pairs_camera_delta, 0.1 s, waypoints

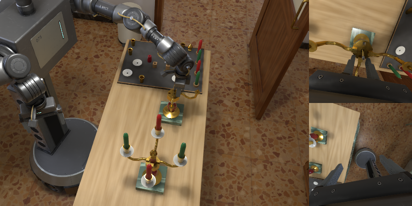R -398 80 1134, -4 61 79, -94 25 -24, 110. L 120 -57 1534, -4 61 79, 17 -78 61, 30. Base. Camera 2200, 4 -61 -79

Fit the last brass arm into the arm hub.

R: position x=+0 y=-1 z=+0 rotation rx=+0.0 ry=-0.1 rz=-0.2 | L: position x=+15 y=-33 z=+6 rotation rx=+0.0 ry=+0.4 rz=+0.4 | base forward=+0 left=+0 turn_left=+0.0
